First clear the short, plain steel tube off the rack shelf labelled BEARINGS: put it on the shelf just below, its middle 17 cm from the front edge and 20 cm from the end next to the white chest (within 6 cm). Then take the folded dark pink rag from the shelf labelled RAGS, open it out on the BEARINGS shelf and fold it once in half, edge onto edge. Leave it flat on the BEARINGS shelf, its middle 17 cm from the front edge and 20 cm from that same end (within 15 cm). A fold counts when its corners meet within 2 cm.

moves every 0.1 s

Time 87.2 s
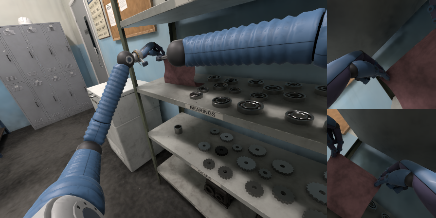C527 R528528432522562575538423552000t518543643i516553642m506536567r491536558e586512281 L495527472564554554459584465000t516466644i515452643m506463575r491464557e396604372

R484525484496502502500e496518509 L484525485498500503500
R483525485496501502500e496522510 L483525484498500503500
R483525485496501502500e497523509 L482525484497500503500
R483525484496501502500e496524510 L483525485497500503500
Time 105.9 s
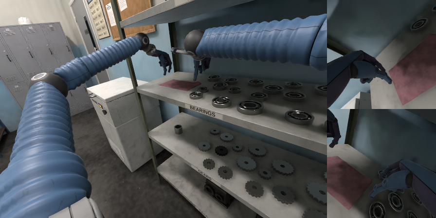C527 R536550432493591541563472573033t516507644i515577642m506534580r491531570e585517283 L495551479511599509425514436011t517477644i515435642m506465581r491469570e389524373

R476497480501499495500 L478494480502500498500t499515498i500491500
R470496475502499495500 L472492475502500497500t499517498i500490500
R468496472502499495500 L470492472502500497500t498516497i500491500
R467497471502499495500e492493501 L469492471502500497500
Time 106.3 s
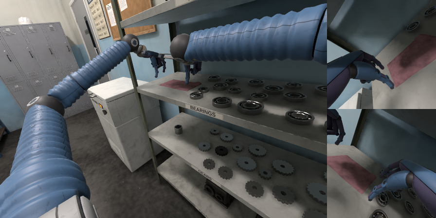C527 R524550422500590544559465573038t515504643i515579642m506534581r491531570e586511281 L484548469515598513425520436031t516491644i515423642m506465582r491469570e379544370

R468498471503499496500 L469492471502500498500t499507498
R468498471504498498500 L469492471502501498500m500500499
R468498470504497499500 L468491470502501498500
R468498470504497500500 L468492470502500498500t499504499
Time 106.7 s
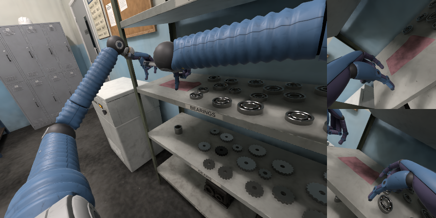C527 R510549410501587550555458572038t515504643i515579642m506534581r491531570e586507279 L471545458520597517426526438034t516492644i515421642m506465582r491469570e377575369

R468499470504497501500 L467491471502500498500m501500499
R469499471504497501500 L467492471502500498500
R470499473504498500500 L467492471502500498500e503537491
R476499478504498500500 L468492472502500498500e502531491
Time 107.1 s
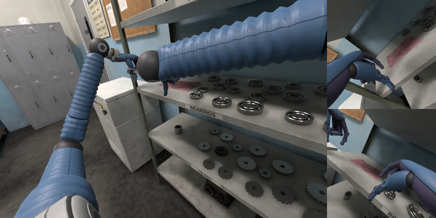C527 R498550401499584555554454571038t515504643i515579642m506534581r491531570e585504278 L459543448523595520428531438035t516494644i515421642m507466581r491469570e380594366

R483499484 L470492474502500498500e502526492
R491498490501499501500 L476493478501500498500
L483494484
L490496490500501500500
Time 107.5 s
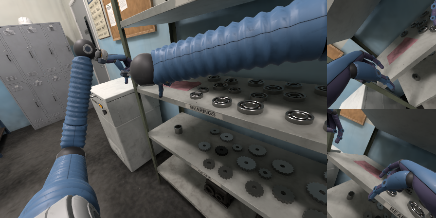C527 R493549397497582557553453571038t515504643i515579642m506534581r491531570e584503278 L448541439526594522429535439036t516494644i515421642m507466581r491469570e381602364

L496497495
hold
hold
hold
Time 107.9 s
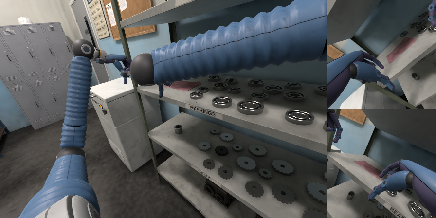C527 R493549397497582557553453571038t515504643i515579642m506534581r491531570e584503278 L448541438526594522428534439036t516494644i515421642m507466581r491469570e381602363

hold
hold
hold
hold
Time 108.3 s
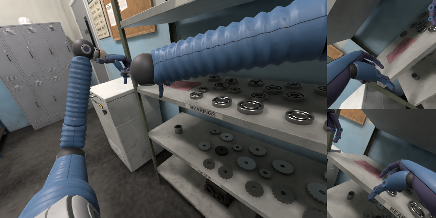C527 R493549397497582557553453571038t515504643i515579642m506534581r491531570e584503278 L448541438526594522428534439036t516494644i515421642m507466581r491469570e381602363

hold
hold
hold
hold
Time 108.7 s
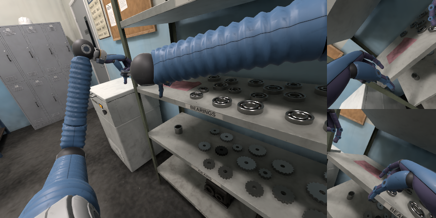C527 R493549397497582557553453571038t515504643i515579642m506534581r491531570e584503278 L448541438526594522428534439036t516494644i515421642m507466581r491469570e381602363

done
